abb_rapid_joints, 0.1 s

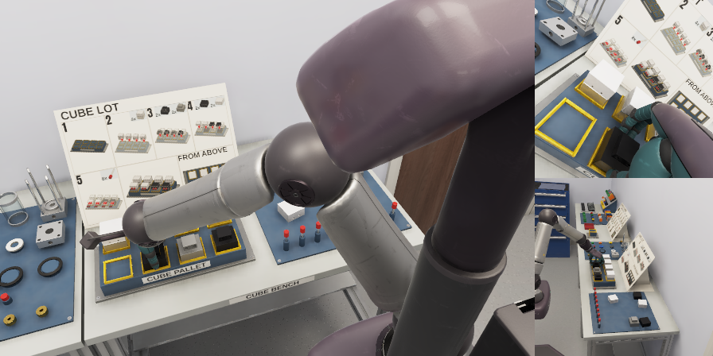R joints -61 35 -10 92 -41 37 84, 456 404 869, 0 0 -100, 100 0 0, 44, tips 15 16 124, 23 76 125, 6 75 125, -10 42 56, -22 42 51. Torso joints 585. Base. Camera -199 336 1602, 72 -22 -65, -31 -95 -2
MoveAbsJ [-61.3,35.1,-10.0,92.3,-41.5,37.1,84.2], vmax, fine, tool0;
g_MoveTo 44.1;
Set_thumb [14.8,16.4,124.3];
Set_index [23.4,75.6,125.4];
Set_middle [5.9,75.5,125.1];
Set_ring [-9.9,42.5,56.0];
Set_little [-21.7,41.7,50.6];
Set_torso [585.5];
Set_base [0.0,0.0,0.0];

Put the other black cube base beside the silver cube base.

MoveAbsJ [-61.3,35.3,-10.0,92.4,-41.6,36.9,84.4], vmax, fine, tool0;
g_MoveTo 31.6;
Set_thumb [14.8,15.4,124.3];
Set_index [23.4,76.6,125.4];
Set_middle [5.9,76.5,125.1];
Set_ring [-10.4,42.0,56.6];
Set_little [-21.3,41.7,50.5];
Set_base [-0.1,-0.2,0.0];
